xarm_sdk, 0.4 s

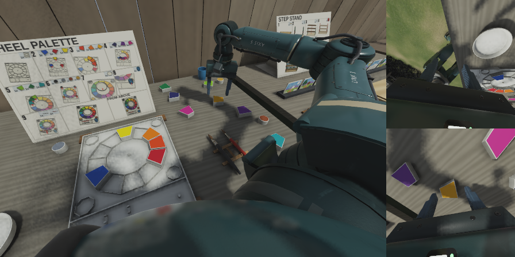R 437 -464 63, 0 0 -100, 70 72 0, 66. L 286 326 156, -32 -20 -93, 73 -68 -10, 58. Base. Head -39 46. Camera 92 -51 384, 54 -44 -72, -63 -78 0
right.set_servo_cartesian([437.3, -464.2, 62.9, 179.9, -0.2, 135.8])
right.set_gripper_position(511)
left.set_servo_cartesian([286.0, 326.2, 156.4, -173.7, 21.3, 49.3])
left.set_gripper_position(450)
base.move(0.0, 0.0, 0.0)
head.move(-39.0, 45.8)

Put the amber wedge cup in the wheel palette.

right.set_servo_cartesian([438.7, -479.8, 60.2, 180.0, -0.1, 135.9])
left.set_servo_cartesian([286.1, 326.2, 156.3, -173.7, 21.3, 49.3])
base.move(0.0, -0.1, 0.0)
head.move(-38.9, 45.7)
